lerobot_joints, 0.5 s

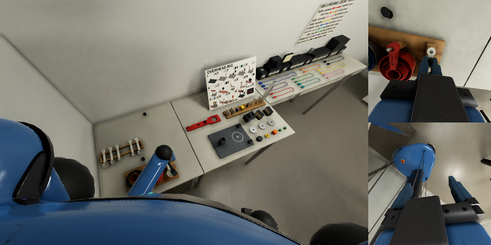R joints -1 -55 144 0 -89 1, 123 -215 174, 0 0 -100, 0 -100 0, 94. L joints -16 -19 111 -7 -86 51, 336 170 78, 13 9 -99, 57 -82 0, 12. Torso joints 835. Base. Head 12 58. Camera 98 14 927, 52 11 -85, 21 -98 0
{"right_j1.pos": -0.6, "right_j2.pos": -54.7, "right_j3.pos": 143.8, "right_j4.pos": 0.0, "right_j5.pos": -89.1, "right_j6.pos": 0.6, "right_grip.pos": 100, "left_j1.pos": -16.1, "left_j2.pos": -18.9, "left_j3.pos": 111.0, "left_j4.pos": -6.9, "left_j5.pos": -86.3, "left_j6.pos": 51.0, "left_grip.pos": 13, "t1.pos": 835.5, "forward.pos": 0.0, "left.pos": 0.0, "turn_left.pos": 0.0, "pan.pos": 12.0, "tilt.pos": 57.9}

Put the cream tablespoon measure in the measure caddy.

{"right_j1.pos": -0.5, "right_j2.pos": -54.7, "right_j3.pos": 143.8, "right_j4.pos": 0.0, "right_j5.pos": -89.1, "right_j6.pos": 0.5, "right_grip.pos": 100, "left_j1.pos": -16.1, "left_j2.pos": -18.7, "left_j3.pos": 109.5, "left_j4.pos": -6.9, "left_j5.pos": -85.1, "left_j6.pos": 51.2, "left_grip.pos": 8, "t1.pos": 835.4, "forward.pos": -0.1, "left.pos": 0.0, "turn_left.pos": 0.0, "pan.pos": 12.0, "tilt.pos": 57.9}
